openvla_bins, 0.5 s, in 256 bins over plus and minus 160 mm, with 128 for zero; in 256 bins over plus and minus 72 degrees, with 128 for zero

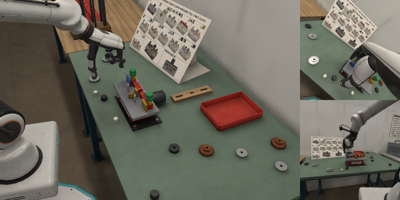R -159 -124 1111, 1 78 63, 82 -37 44, 67, tips 21 3 177, 21 121 178, 8 62 106, -14 57 94, -30 55 85. Base. Camera 755, 0 -77 -64

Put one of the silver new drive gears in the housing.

84 109 186 128 117 119 69 128 140 123 130 112 111 128 128 128 128 128 128 128 128 128 128 128 128
